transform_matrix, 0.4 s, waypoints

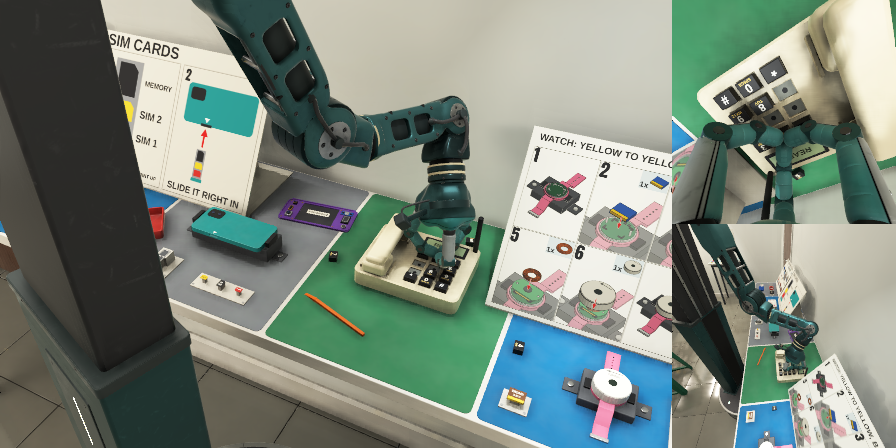R 421 -92 37, 0 0 -100, 63 78 0, 2, tips 0 -10 134, 8 4 134, -8 5 135. Base. Camera -268 -554 734, 55 57 -61, 72 -69 0
matrix: -0.775 0.632 0.004 0.421 0.632 0.775 -0.001 -0.092 -0.004 0.002 -1.000 0.037; gripper: 0.002; thumb: 0.000 -0.010 0.134; index: 0.008 0.004 0.134; middle: -0.008 0.005 0.135
base: 0.000 0.000 0.000

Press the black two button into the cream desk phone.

matrix: -0.775 0.632 0.001 0.421 0.632 0.775 0.001 -0.092 -0.001 0.002 -1.000 0.037; gripper: 0.000; thumb: 0.000 -0.007 0.133; index: 0.002 0.001 0.131; middle: -0.002 0.001 0.131
